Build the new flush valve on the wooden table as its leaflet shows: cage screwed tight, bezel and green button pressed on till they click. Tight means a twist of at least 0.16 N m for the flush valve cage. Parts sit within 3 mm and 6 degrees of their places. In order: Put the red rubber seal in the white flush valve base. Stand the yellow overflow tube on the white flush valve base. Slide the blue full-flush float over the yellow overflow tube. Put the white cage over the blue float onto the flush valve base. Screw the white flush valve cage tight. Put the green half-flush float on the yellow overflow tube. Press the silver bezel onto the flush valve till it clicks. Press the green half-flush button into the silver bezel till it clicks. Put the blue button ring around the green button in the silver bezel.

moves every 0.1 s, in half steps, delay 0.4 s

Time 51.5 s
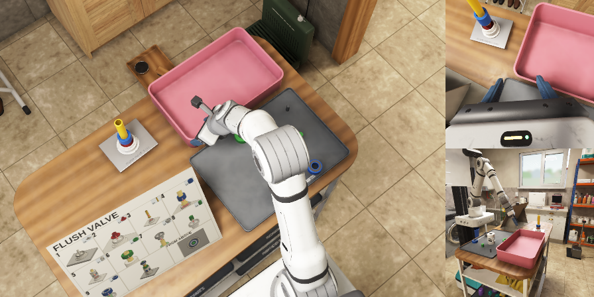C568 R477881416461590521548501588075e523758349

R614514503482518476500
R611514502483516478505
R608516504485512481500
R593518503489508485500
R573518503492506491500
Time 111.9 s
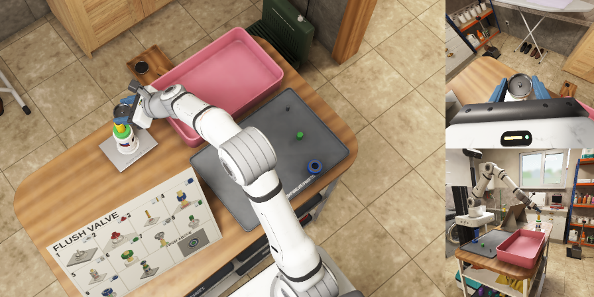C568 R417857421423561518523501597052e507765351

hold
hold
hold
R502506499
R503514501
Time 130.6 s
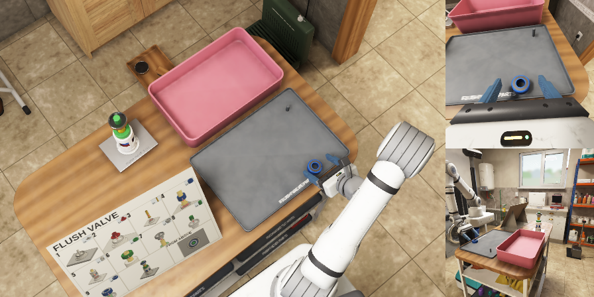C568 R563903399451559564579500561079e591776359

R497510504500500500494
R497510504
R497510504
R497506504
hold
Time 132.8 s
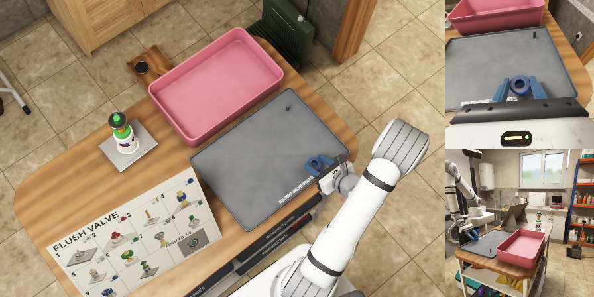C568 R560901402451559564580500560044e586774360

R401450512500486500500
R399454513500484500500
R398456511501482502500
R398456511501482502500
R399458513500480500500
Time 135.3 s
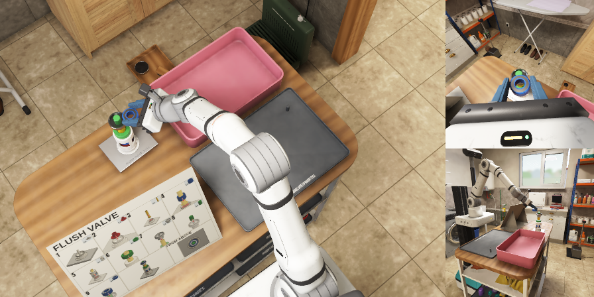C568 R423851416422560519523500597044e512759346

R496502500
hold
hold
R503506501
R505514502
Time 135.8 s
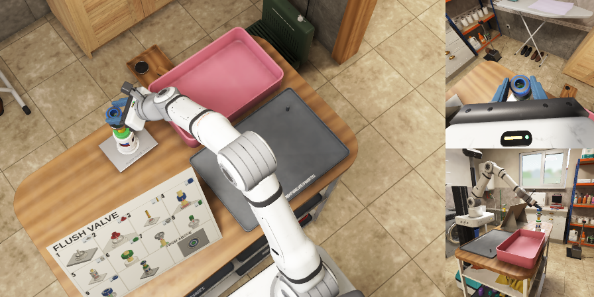C568 R414851418422559519523500597044e507763348

R504516503
R503514501
R502514499
R502516499
R500516500
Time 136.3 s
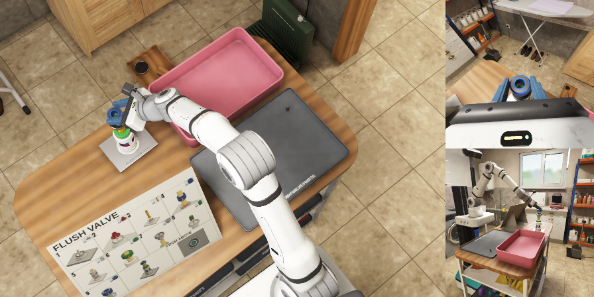C568 R414853418422559519523500597044e506763348

R500514500
R499514498
R499514498
R500512500
R502508499
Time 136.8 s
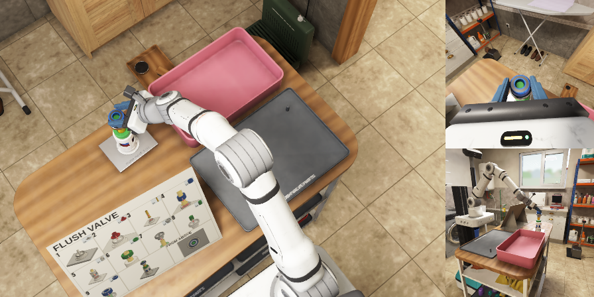C568 R414858418422559519523500597044e505765350

hold
hold
hold
R500502500499500498515
hold
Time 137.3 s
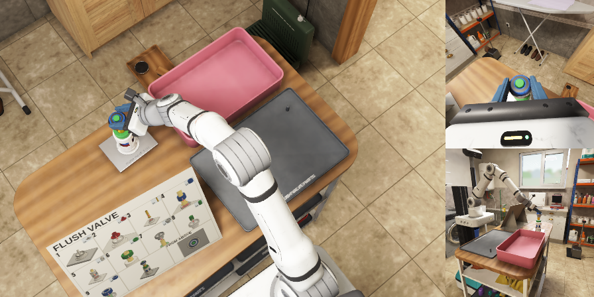C568 R414861418421559519523500597044e504767351

R500502500500500500500
hold
hold
R500498500
hold
R508492498
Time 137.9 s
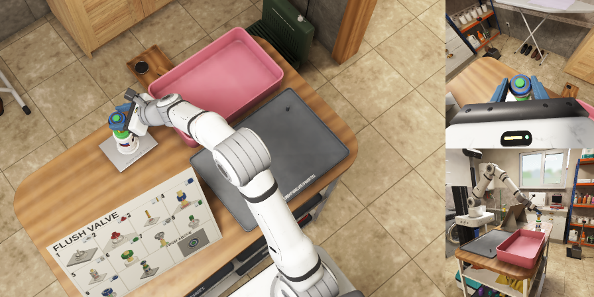C568 R414861418422559518523500597052e504767351

R520484495
R536470491
R552460487
R566448484
R574444481
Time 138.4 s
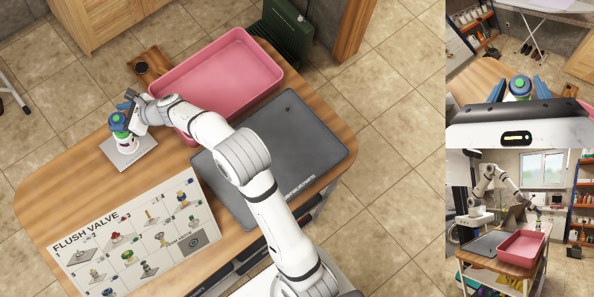C568 R415860418422559518523500597059e505766351

R571446483
R558454486
R541468491
R527482494
R511492496
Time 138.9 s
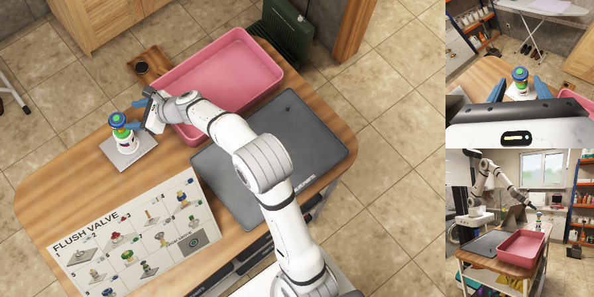C568 R430849415422559519523500597059e516757343

hold
hold
hold
hold
hold
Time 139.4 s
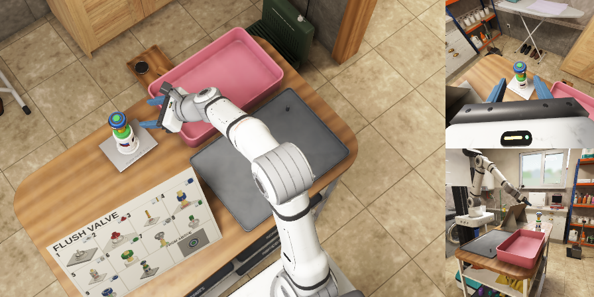C568 R440841412422559519523500597059e523751337

hold
hold
hold
hold
hold
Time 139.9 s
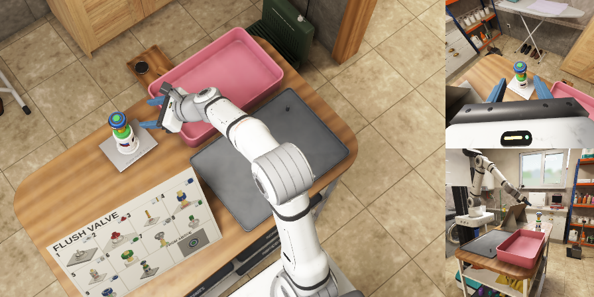C568 R440842412422559518523500597059e523751337

hold
hold
hold
hold
hold
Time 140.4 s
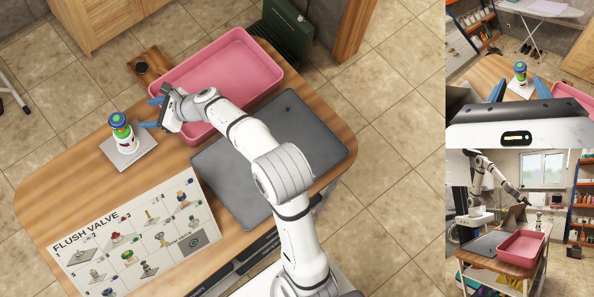C568 R440842412422559518523500597059e523751337

done
